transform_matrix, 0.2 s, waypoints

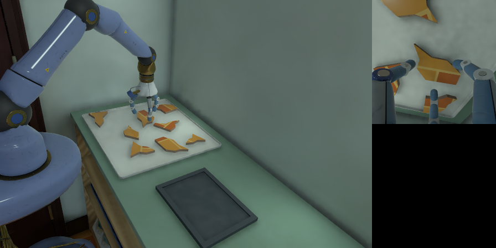R 552 185 40, 0 0 -100, 18 98 0, 85, tips 0 -51 147, 44 25 147, -43 25 147. Base. Camera 83 -787 616, 50 71 -50, 84 -54 8
matrix: -0.985 0.175 -0.001 0.552 0.175 0.985 0.003 0.185 0.002 0.002 -1.000 0.040; gripper: 0.085; thumb: 0.000 -0.051 0.147; index: 0.044 0.025 0.147; middle: -0.043 0.025 0.147
base: 0.000 0.000 0.000

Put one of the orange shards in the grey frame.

matrix: -0.984 0.175 -0.001 0.551 0.175 0.984 0.003 0.184 0.001 0.003 -1.000 0.026; gripper: 0.086; thumb: 0.000 -0.050 0.147; index: 0.044 0.026 0.147
